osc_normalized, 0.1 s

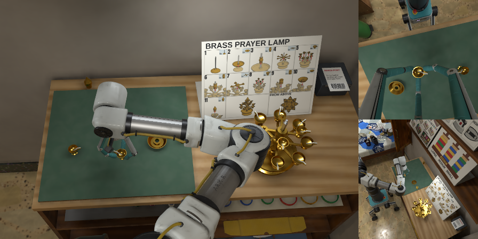R 475 -107 95, 0 0 -100, 68 74 0, 28, tips 0 -21 199, 18 10 199, -17 10 199. Base. Camera -124 -221 1183, 55 -6 -83, -7 -100 3

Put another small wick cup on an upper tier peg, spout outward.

[0.007, -0.142, 0.046, 0.002, -0.001, 0.012, 0.84, 0.000, 0.000, 0.000, 0.000, 0.000, 0.000, 0.000, 0.000, 0.000, 0.000, 0.000, 0.000]
